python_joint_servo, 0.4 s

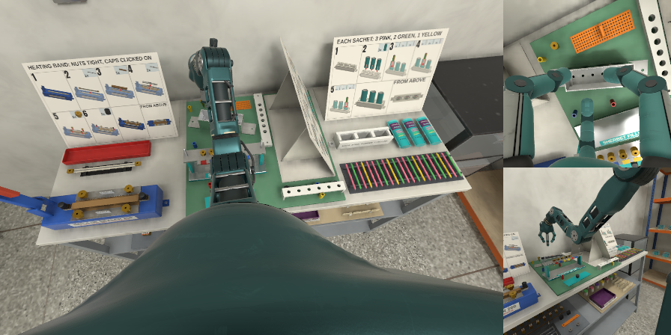R joints -3 42 80 20 -71 142, 702 52 181, 32 -6 -95, -76 -62 -22, 47, tips 0 -32 152, 28 16 152, -27 16 153. Torso joints 668. Base. Head -7 62. Camera 94 -8 744, 47 -6 -88, -12 -99 0
arm.servo_j([-0.045, 0.736, 1.399, 0.344, -1.246, 2.480])
arm.gripper.move(0.047)
arm.move_thumb(0.000, -0.032, 0.152)
arm.move_index(0.028, 0.016, 0.152)
arm.move_middle(-0.027, 0.016, 0.153)
torso.move(0.668)
base.move(0.000, 0.000, 0.000)
head.move(-0.121, 1.082)

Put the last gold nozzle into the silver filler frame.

arm.servo_j([-0.045, 0.742, 1.405, 0.343, -1.258, 2.485])
arm.move_thumb(0.000, -0.031, 0.152)
arm.move_index(0.027, 0.016, 0.152)
arm.move_middle(-0.027, 0.015, 0.152)
torso.move(0.626)
